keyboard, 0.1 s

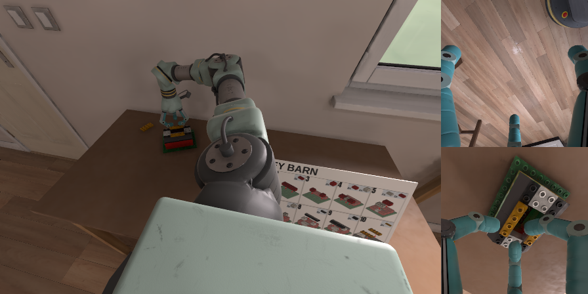R -207 545 652, 0 100 0, 22 0 -97, 33, tips 0 -29 133, 19 12 133, -19 12 133. L -155 317 -667, 0 100 0, 21 0 98, 142, tips 0 82 147, 71 -41 147, -71 -41 147. Base. Head -78 47. Camera 1402, 0 73 68, 100 0 0

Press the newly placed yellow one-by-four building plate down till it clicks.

R> z3
